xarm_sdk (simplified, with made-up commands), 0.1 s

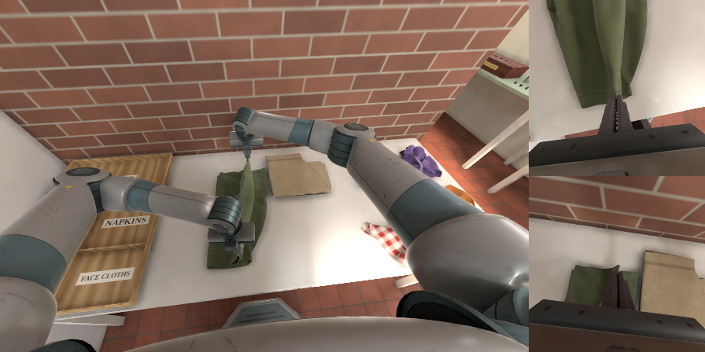R 770 -3 947, 34 1 -94, 0 -100 -1, 2. L 361 59 894, 0 0 -100, -8 -100 0, 3. Base. Head -7 51. Camera 133 -8 1568, 63 -7 -78, -11 -99 0
right.set_servo_cartesian([769.9, -3.4, 946.8, -179.3, -19.7, -0.5])
right.set_gripper_position(14)
left.set_servo_cartesian([360.6, 58.5, 894.0, 179.8, 0.0, -4.9])
left.set_gripper_position(21)
base.move(0.0, 0.0, 0.0)
head.move(-6.5, 50.6)

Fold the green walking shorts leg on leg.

right.set_servo_cartesian([768.9, 30.6, 979.5, -179.5, -20.2, -0.4])
right.set_gripper_position(6)
left.set_servo_cartesian([359.9, 78.2, 912.2, 179.9, 0.2, -4.9])
left.set_gripper_position(20)
base.move(0.0, -0.2, 0.0)
